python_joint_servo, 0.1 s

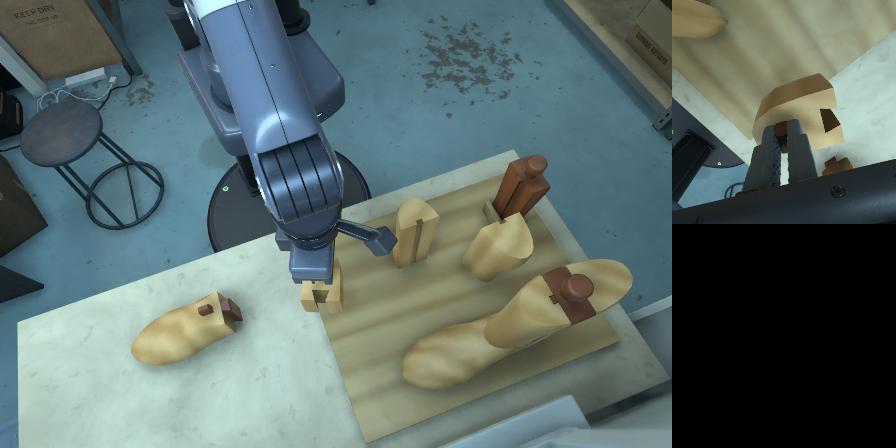R joints 8 34 85 0 62 -66, 513 -62 150, 0 0 -100, 85 -53 0, 9. Torso joints 505. Base. Camera 726 -116 708, -41 16 -90, 48 87 -7
arm.servo_j([0.138, 0.586, 1.482, 0.003, 1.076, -1.152])
arm.gripper.move(0.009)
torso.move(0.505)
base.move(0.000, 0.000, 0.000)

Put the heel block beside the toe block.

arm.servo_j([0.169, 0.572, 1.480, 0.003, 1.092, -1.026])
arm.gripper.move(0.000)
